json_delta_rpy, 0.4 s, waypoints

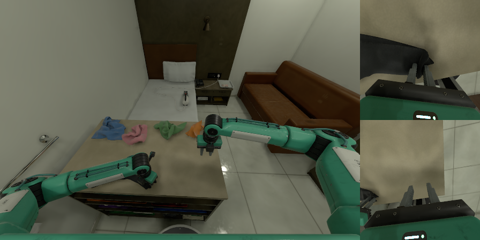R 493 -138 961, 0 0 -100, -4 -100 0, 36. L 402 173 816, 0 0 -100, -46 -89 0, 18. Base. Head 0 42. Camera 138 0 1521, 74 0 -67, 0 -100 0

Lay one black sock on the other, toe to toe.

{"right": {"position": {"x": -0.5, "y": -0.9, "z": 0.5}}, "left": {"position": {"x": 2.0, "y": 6.0, "z": -2.0}, "rotation": {"roll": -0.1, "pitch": 0.6, "yaw": 0.1}, "grip": 0.08}, "base": {"forward": 0.0, "left": 0.1, "turn_left": 0.1}, "head": {"pan": 0.1, "tilt": 0.0}}
